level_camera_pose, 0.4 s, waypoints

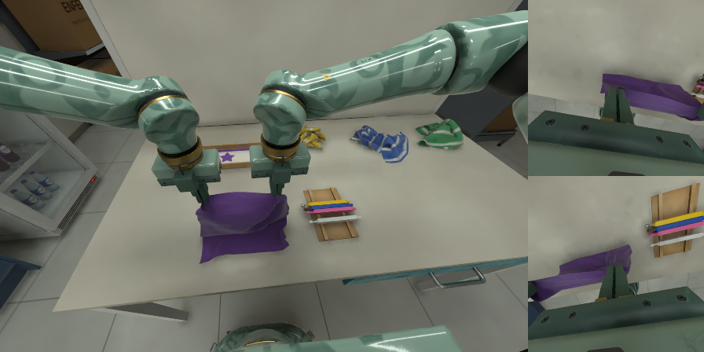R 29 339 254, 0 100 -1, 99 0 10, 2. L -141 340 235, 0 100 -1, 99 0 10, 2. Base. Head -6 49. Camera 1308, 0 75 66, 100 0 0
R507585313500600499599500510002 L465585309500600499599500510002 B500500500 E500500

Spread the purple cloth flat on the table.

R506595325500600500600500510000 L464595320499600500599501511000 E504500
